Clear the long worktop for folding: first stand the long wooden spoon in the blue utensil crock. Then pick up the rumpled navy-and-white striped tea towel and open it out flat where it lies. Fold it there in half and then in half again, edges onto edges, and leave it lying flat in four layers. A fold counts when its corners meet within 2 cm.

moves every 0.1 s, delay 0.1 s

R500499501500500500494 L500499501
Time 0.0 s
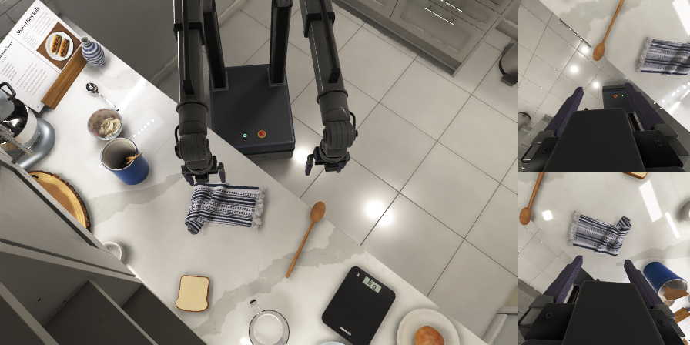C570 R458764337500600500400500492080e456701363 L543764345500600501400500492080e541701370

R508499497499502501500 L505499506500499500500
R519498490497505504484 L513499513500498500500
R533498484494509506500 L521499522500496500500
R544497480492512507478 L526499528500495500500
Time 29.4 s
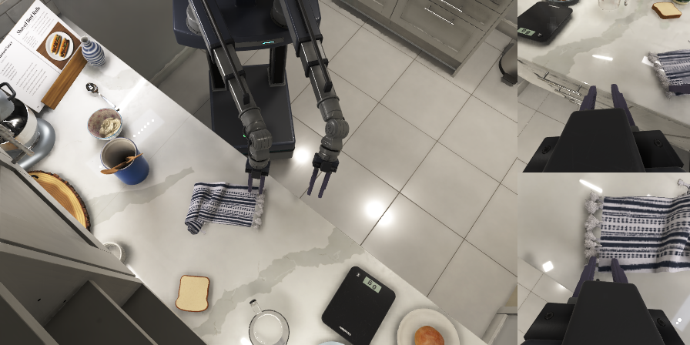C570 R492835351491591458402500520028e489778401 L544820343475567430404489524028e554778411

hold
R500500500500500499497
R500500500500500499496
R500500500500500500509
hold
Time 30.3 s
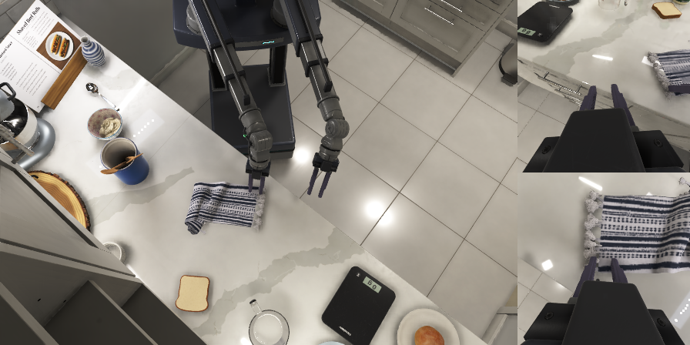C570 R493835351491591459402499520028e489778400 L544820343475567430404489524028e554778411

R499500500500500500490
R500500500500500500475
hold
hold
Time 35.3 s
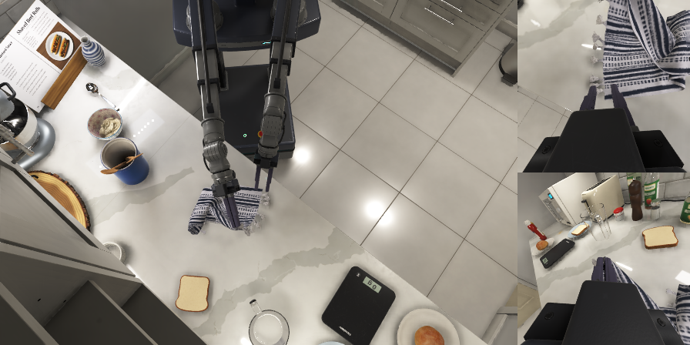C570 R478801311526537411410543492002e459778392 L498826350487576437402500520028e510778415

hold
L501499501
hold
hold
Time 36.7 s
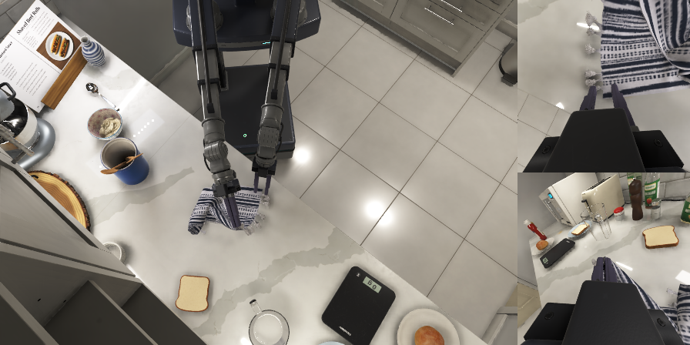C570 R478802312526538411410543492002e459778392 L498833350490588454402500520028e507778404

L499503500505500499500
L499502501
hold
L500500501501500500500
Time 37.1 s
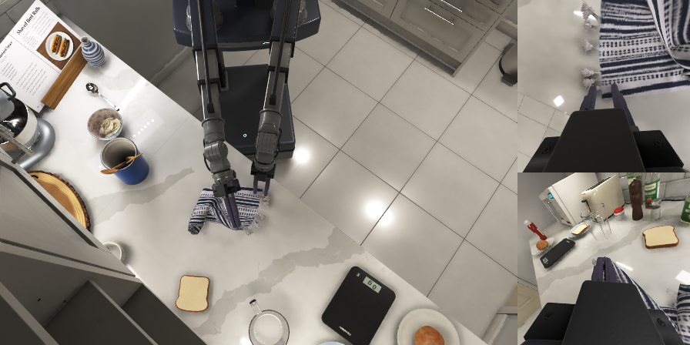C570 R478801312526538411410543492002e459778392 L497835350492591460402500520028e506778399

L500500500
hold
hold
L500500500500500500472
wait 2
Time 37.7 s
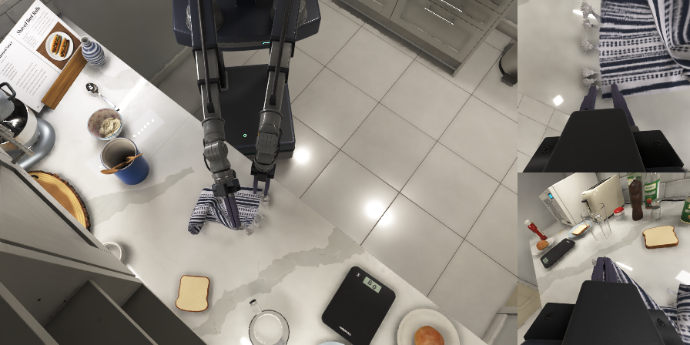C570 R478801312526538411410543492002e459778392 L497835350491591461402499520028e506778399

hold
L501500500500500499500
L501500500
hold
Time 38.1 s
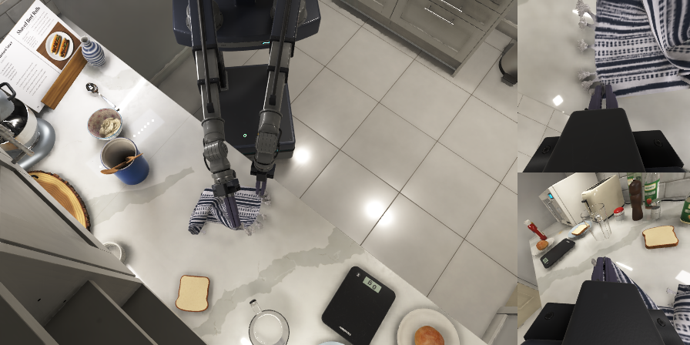C570 R478801312526537411410543492002e459778392 L497835350491592461402499520003e506778399

hold
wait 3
R499498500500500499500 L501495500496501500500
R497497500499501499500 L501490501491501501500
R495494501498502498500 L500484502485502503500
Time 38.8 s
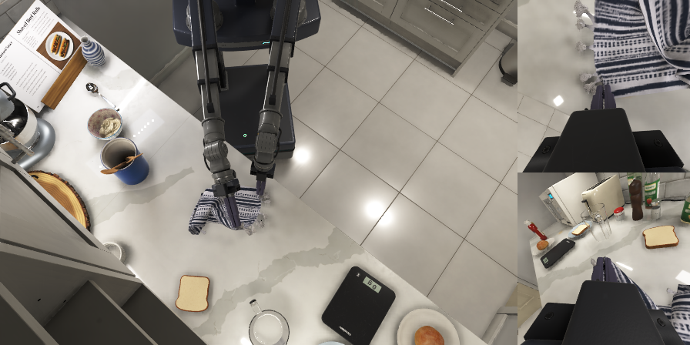C570 R478801312526537411410544492002e459778392 L497835350491591459402500520002e506778400

R492492501497502497500 L500478504482503504500
R490491502497502496500 L499475506481504503500
R488491502497502496500 L498472507481504503500
R487490502497502495500 L498470507481505503500
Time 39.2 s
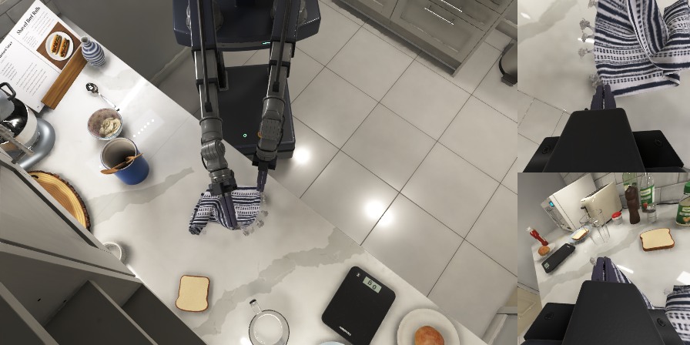C570 R475799312525533409412547493002e456778394 L497827351486578440403501524002e509778414

R485490502497502494500 L498469508482505503500
R483489503497502493500 L496468510482505502500
R481488505497502493500 L494466511482505502500
R478488508497501492500 L491464514481505502500
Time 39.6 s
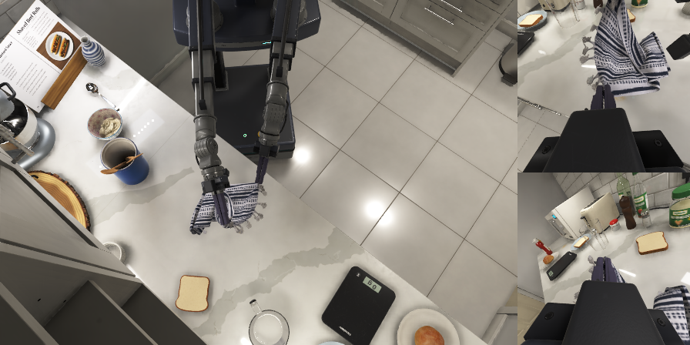C570 R469795312525528407416554493002e451778396 L495815354478559422405505530002e513778428

R475487510497501491500 L489464516482505502500
R472486511497501489500 L486464518482506501500
R470485512496501488500 L484462519481506501500
R467484514496501488500 L482461521481505500500
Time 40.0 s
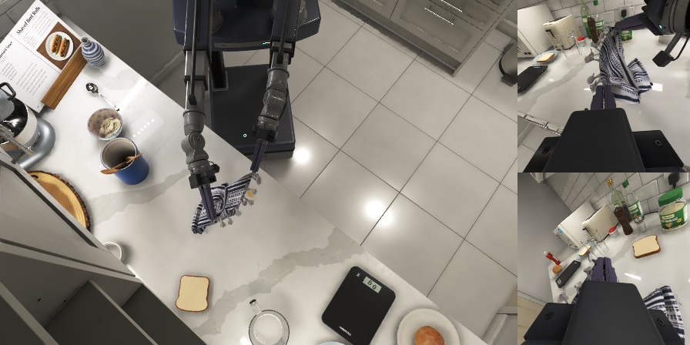C570 R458791316527520406424565492002e442778400 L491801361470536412407511536002e513778441

R467484515496500488500 L482463522482505500500
R472487512497500489500 L485470518486504500500
R479489509498500492500 L488477514489503500500
R489493504499500495500 L493486508494502500500
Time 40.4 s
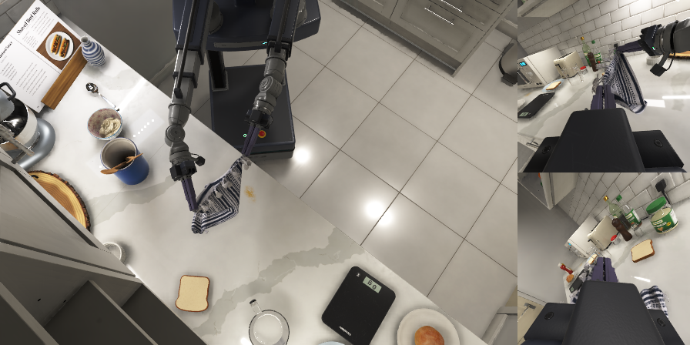C570 R445785322529511405436576489002e429778406 L484787369464514408410520538002e511778451

R496497501
R499499499500501500500
L501499501
hold
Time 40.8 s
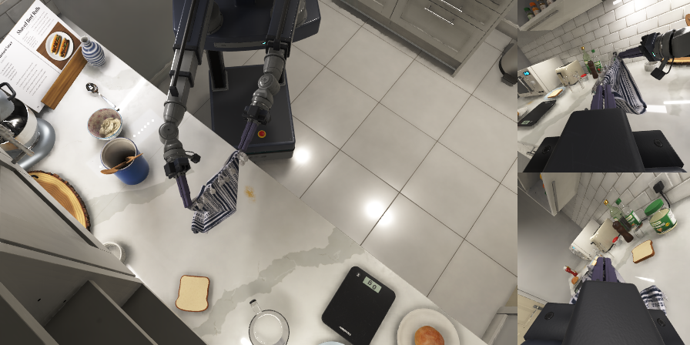C570 R442784323530509405439579488002e427778408 L482783371463508408410522538002e510778453

hold
R500497498 L501498501
R500494498e501494498 L501494501e501494501
R500490499e501490498 L501489501e501490501
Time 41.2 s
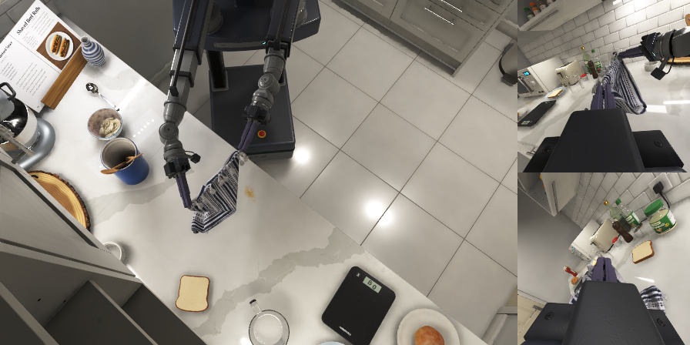C570 R442783323530509405439579488002e427778408 L482783371463508408410522538002e510778453

R500485499e501486499 L501485502e501486501
R500481499e501482499 L501481502e501482501
R500477498e501479498 L501477501e501479501
R500473498e501478499 L501473501e500478501
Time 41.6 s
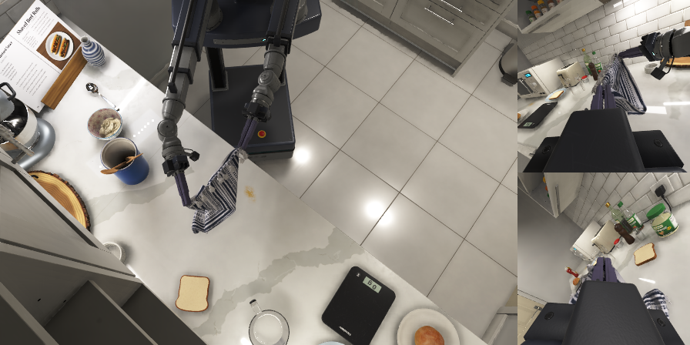C570 R442777323530509405439579488002e427772408 L482777371463508408410522538002e510772453

R500470499e501478499 L501470501e501478501
R500471499e501478499 L501471502e501478501
R500473499e501478499 L501473502e500478501
R500475498e501478498 L500475501e500478501
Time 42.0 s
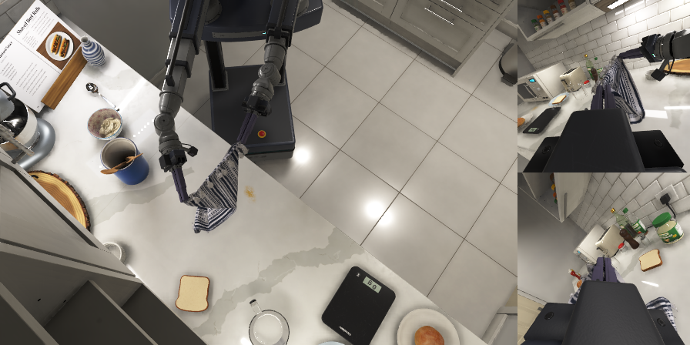C570 R442765323530507405440579487002e427759408 L482765371463507407410522538002e510759453

R500475498e501478498 L500475501e500478500
R500474498e501478499 L501474501e501478501
R500474499e501478499 L501474502e501478501
R500474499e501478499 L501474502e501478501
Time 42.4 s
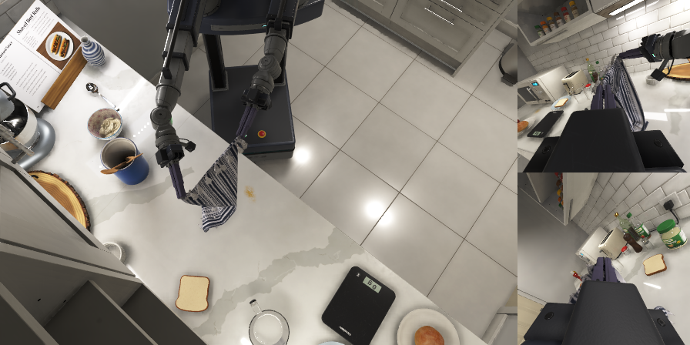C570 R442756323530507405440579487002e427752408 L482756370463507407410522538002e510752453

R500474499e501478499 L500474502e500478501
R500474499e501478499 L500474501e500478501
R500474499e501477498 L501474501e501477501
R500474498e501478498 L501474501e501478501
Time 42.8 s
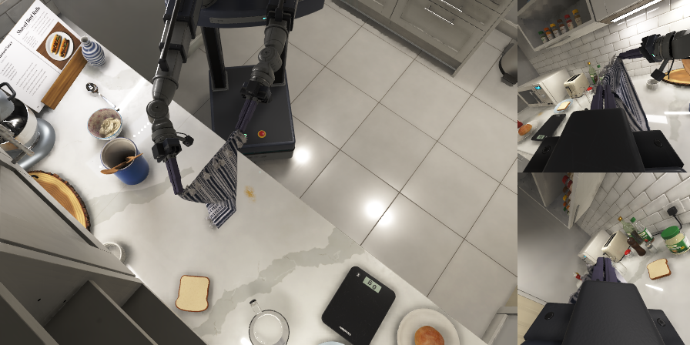C570 R442745323530507405440579487002e427739408 L482745370463507407410522538002e510739453

R500474498e501478498 L501474502e501478501
R500475499e501478499 L500475502e500478501
R500475499e501478499 L500474502e500478501
R500474499e501478499 L501474501e501478501
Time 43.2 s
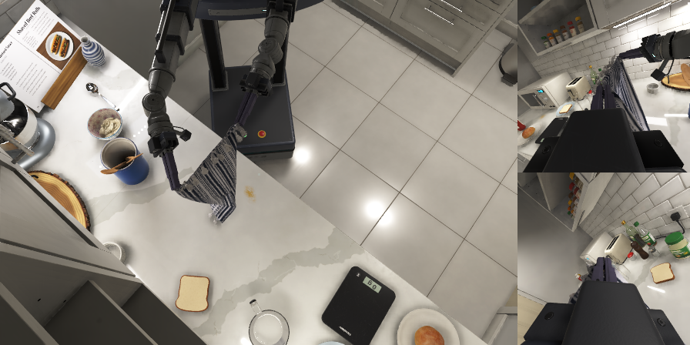C570 R442736323530507405440579487002e427732408 L482736371463507407410522538002e510732453

R500474498e501478498 L501474501e501478501
R500475498e501478498 L501475501e501478501
R500476499e501478499 L501476502e501478501
R500474499e501478499 L501474502e501478501
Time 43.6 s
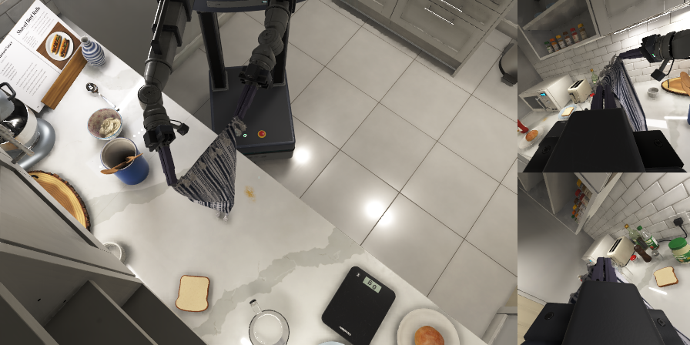C570 R442726323530507405440579487002e427722408 L482726370463507407410522538002e510722453

R500474499e501478499 L501474502e500478501
R500477499e501478498 L501477501e500478501
R500481498e501478498 L500481501e500478500
R500486498e501484498 L500486501e500484501
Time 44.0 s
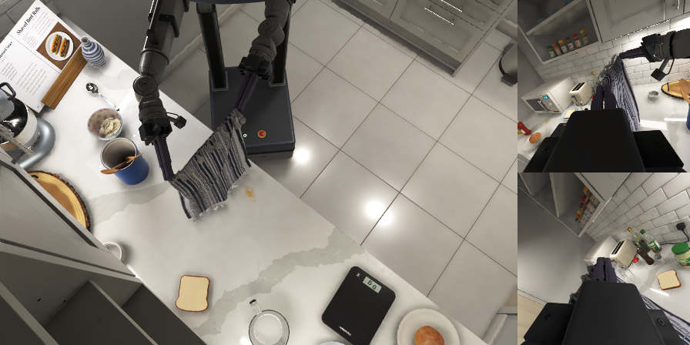C570 R442717323530507405440579487002e427712408 L482717371463507407410522538002e510712453

R500492499e501492498 L501492502e501492501
R500497499 L501497502
hold
hold
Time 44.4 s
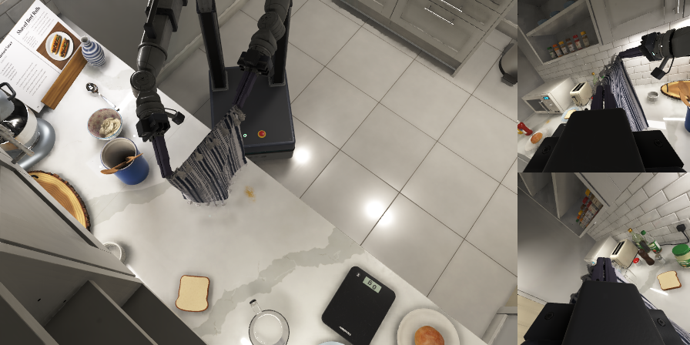C570 R442713323530509405439579488002e427707408 L482713371463508408410522538002e510707453

hold
hold
hold
hold
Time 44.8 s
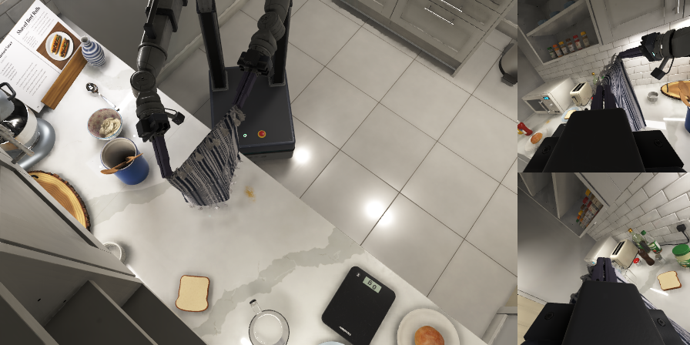C570 R442713323530508405439579488002e427707408 L482713371463508408410522538002e510707453

hold
hold
hold
hold
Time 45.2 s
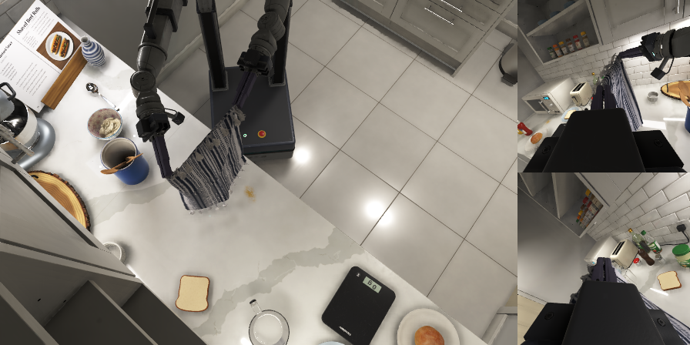C570 R442713323530508405439579488002e427707408 L482713371463508408410522538002e510707453

hold
R499499500 L499500502502503503500
R497499502 L497500504503507506500
R495499505 L495499506505510509500
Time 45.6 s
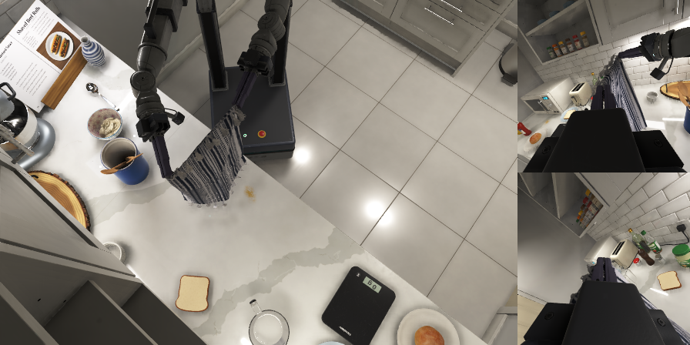C570 R442713324530508405439579488002e427707408 L481713371461508408410520540002e511707453

R494499507 L493499508506512511500
R492499508 L491499510507513512500
R489499509 L490499511508514512500
R486499512 L487500513509514511500
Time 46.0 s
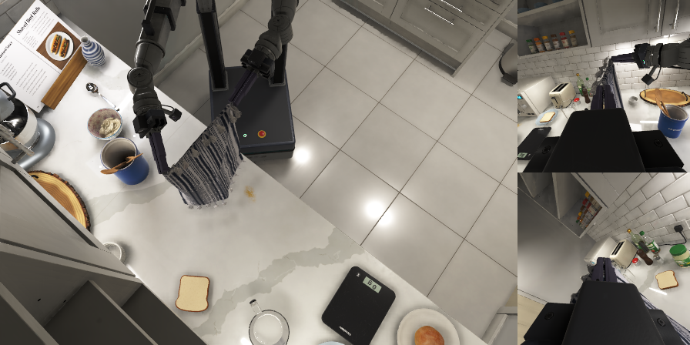C570 R438713327529508405439579488002e423707412 L478713374444508417417501556002e517707450

R484500514 L484500515510514511500
R481500516 L481499518510513510500
R478499518 L478499520510513509500
R477499519 L477499521510512508500
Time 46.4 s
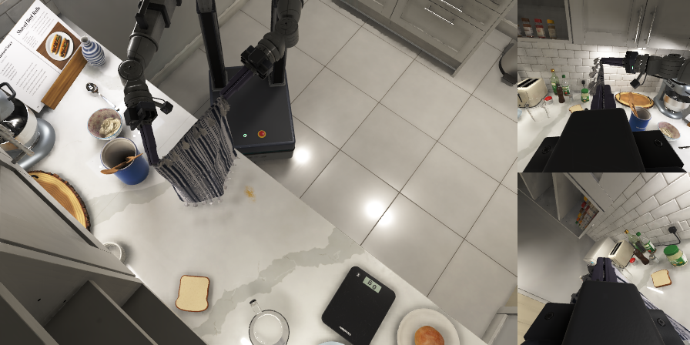C570 R431713333529509405439579488002e417707419 L471713380428508431431481569002e518707449

R477499519 L477499521509511507500
R477500519 L477499521509511507500
R477500519 L477500520509510506500
R477500519 L478500520508509505500
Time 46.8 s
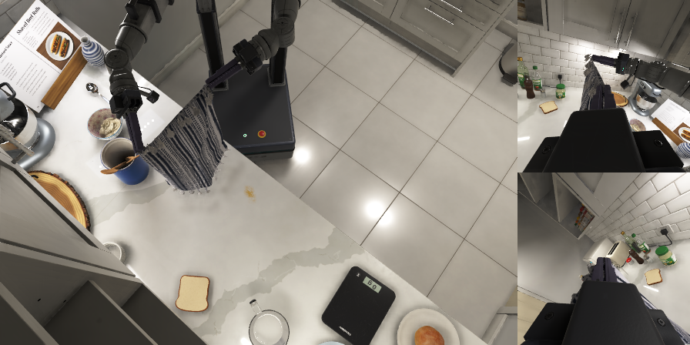C570 R422713341529509405439579489002e411707424 L462713388419509442443466575002e516707449

R478499518 L479499519507508504500
R482499515 L483499516505506504500
R487499511 L488499512503504502500
R494499505 L494499507502503501500
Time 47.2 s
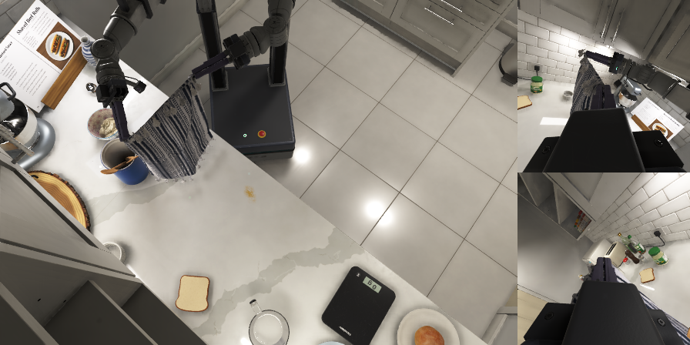C570 R413713348529509405439579489002e404707431 L453713395412509453454455577002e512707450

R499499501
hold
hold
hold
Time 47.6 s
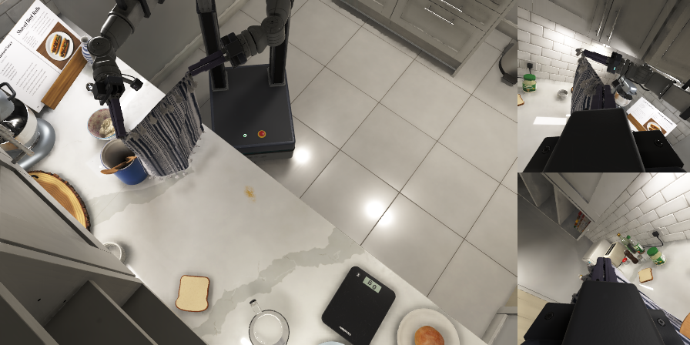C570 R411713350529509405439579489002e403707432 L451713397411508455457453577002e511707450

hold
hold
hold
hold
